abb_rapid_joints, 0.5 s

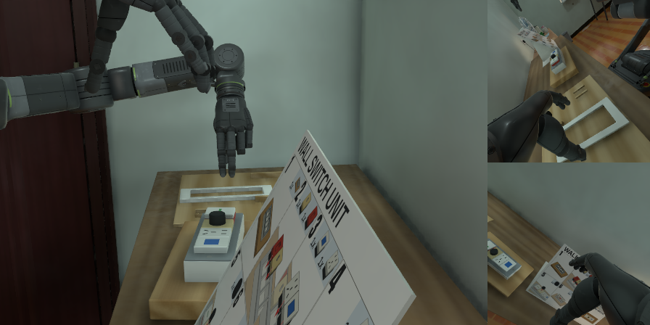R joints 134 45 -76 111 -87 102 -114, 435 -163 333, 0 0 -100, 100 0 0, 96, tips 15 -12 123, 21 106 124, 4 106 125, -13 107 122, -28 104 102. L joints 91 60 -71 58 118 -98 -87, 522 430 78, 0 -2 -100, -2 100 -2, 88, tips 15 5 125, 24 -99 125, 6 -98 126, -10 -40 66, -21 -39 59. Torso joints 182. Base. Camera 508 -849 422, 4 97 -26, 100 -5 -3
T_ROB_R: MoveAbsJ [133.7,45.0,-75.9,111.1,-87.4,102.1,-113.8], vmax, fine, tool0;
T_ROB_R: g_MoveTo 96.0;
T_ROB_R: Set_thumb [15.0,-12.0,123.1];
T_ROB_R: Set_index [21.1,105.7,124.2];
T_ROB_R: Set_middle [4.0,106.2,125.3];
T_ROB_R: Set_ring [-12.5,106.7,121.6];
T_ROB_R: Set_little [-28.2,104.4,102.2];
T_ROB_L: MoveAbsJ [91.2,60.1,-70.6,57.8,118.2,-98.2,-87.2], vmax, fine, tool0;
T_ROB_L: g_MoveTo 88.1;
T_ROB_L: Set_thumb [15.4,4.8,124.6];
T_ROB_L: Set_index [23.5,-98.7,125.5];
T_ROB_L: Set_middle [5.8,-97.9,125.8];
T_ROB_L: Set_ring [-10.0,-40.5,66.4];
T_ROB_L: Set_little [-21.3,-38.9,59.3];
Set_torso [181.9];
Set_base [0.0,0.0,0.0];

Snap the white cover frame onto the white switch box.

T_ROB_L: MoveAbsJ [86.2,60.5,-70.3,58.6,117.9,-94.1,-89.9], vmax, fine, tool0;
T_ROB_L: Set_thumb [15.4,4.7,124.6];
T_ROB_L: Set_index [23.6,-98.3,125.5];
T_ROB_L: Set_middle [5.8,-97.4,125.8];
T_ROB_L: Set_little [-21.1,-38.9,59.4];
